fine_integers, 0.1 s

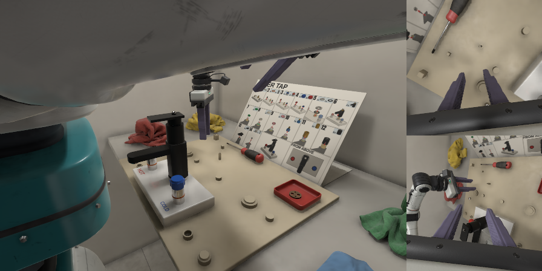R 482 -26 330, 0 71 -71, 0 -71 -71, 56. L 511 234 97, 2 -4 -100, -74 -67 1, 42. Base. Camera 117 -397 382, 49 79 -36, 85 -53 -2
48205,-2598,33022,-23533,-40,-27,5562,51054,23424,9721,28493,-12592,516,4233,0,0,0

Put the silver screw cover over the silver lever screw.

48206,-2597,33012,-23525,-57,-15,5562,49588,24538,9696,29234,-10682,430,4233,-17,4,2
